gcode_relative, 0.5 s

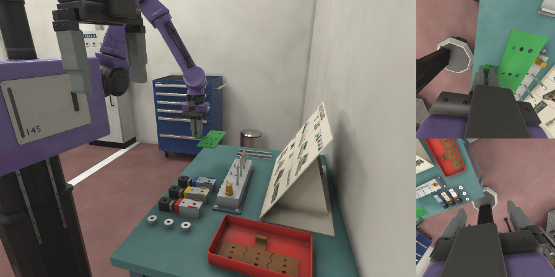R 478 -105 425, 0 0 -100, 0 -100 0, 94. L 300 422 145, 0 0 -100, 98 18 0, 11. Base. Camera 773 -366 468, -44 82 -35, 88 47 -2

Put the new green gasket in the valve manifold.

T2 G91 G1 X60.0 Y-37.2 Z8.1 A-0.1 B-0.1 C0.5 S0.1
